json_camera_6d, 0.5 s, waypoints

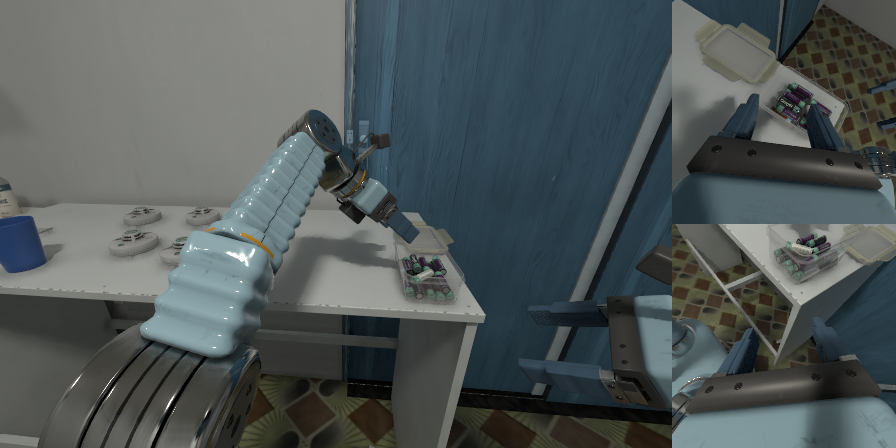R 261 150 324, -53 31 79, 59 -54 60, 76. L 116 4 475, 69 54 48, 34 34 -88, 67. Camera 1198, 0 -93 -37
{"right": {"position": [0.261, 0.150, 0.324], "rotation": [-0.610, -0.785, -0.103, 0.591, -0.538, 0.601], "gripper": 0.076}, "left": {"position": [0.116, 0.004, 0.475], "rotation": [0.636, -0.770, -0.053, 0.341, 0.342, -0.876], "gripper": 0.067}}

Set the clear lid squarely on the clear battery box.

{"right": {"position": [0.289, 0.123, 0.425], "rotation": [-0.749, -0.576, -0.329, 0.455, -0.807, 0.377], "gripper": 0.066}, "left": {"position": [-0.005, -0.012, 0.476], "rotation": [0.585, -0.810, 0.033, 0.491, 0.322, -0.810], "gripper": 0.090}}
